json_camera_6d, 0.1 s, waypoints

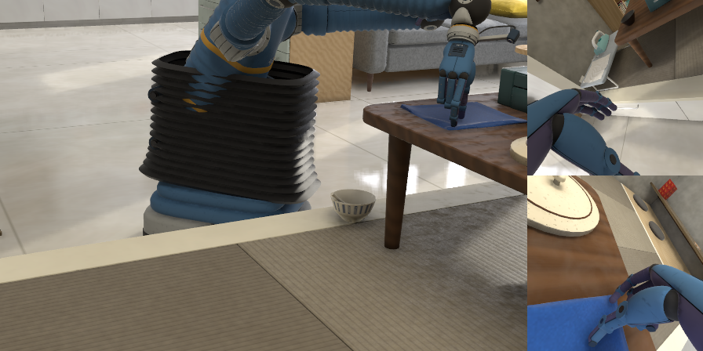R 402 -123 1638, 0 93 37, -42 34 -84, 32, tips 16 8 144, 15 73 142, 6 35 79, -9 31 71. L 543 -466 2426, -3 95 32, -94 -13 31, 116, tips 15 27 139, 23 -111 142, 6 -111 142, -10 -112 137. Camera 749, 2 -95 -32
{"right": {"position": [0.402, -0.123, 1.638], "rotation": [0.907, 0.157, -0.391, -0.421, 0.336, -0.843], "gripper": 0.032, "thumb": [0.016, 0.008, 0.144], "index": [0.015, 0.073, 0.142], "middle": [0.006, 0.035, 0.079], "ring": [-0.009, 0.031, 0.071]}, "left": {"position": [0.543, -0.466, 2.426], "rotation": [-0.330, 0.294, -0.897, -0.944, -0.128, 0.305], "gripper": 0.116, "thumb": [0.015, 0.027, 0.139], "index": [0.023, -0.111, 0.142], "middle": [0.006, -0.111, 0.142], "ring": [-0.010, -0.112, 0.137]}}

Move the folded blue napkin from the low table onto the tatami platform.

{"right": {"position": [0.402, -0.116, 1.641], "rotation": [0.907, 0.158, -0.391, -0.422, 0.335, -0.842], "gripper": 0.030, "thumb": [0.015, 0.008, 0.143], "index": [0.015, 0.073, 0.142], "middle": [0.007, 0.034, 0.080], "ring": [-0.009, 0.031, 0.071]}, "left": {"position": [0.544, -0.467, 2.427], "rotation": [-0.330, 0.296, -0.896, -0.944, -0.128, 0.305], "gripper": 0.116, "thumb": [0.015, 0.027, 0.139], "index": [0.023, -0.111, 0.142], "middle": [0.006, -0.111, 0.142], "ring": [-0.010, -0.112, 0.137]}}
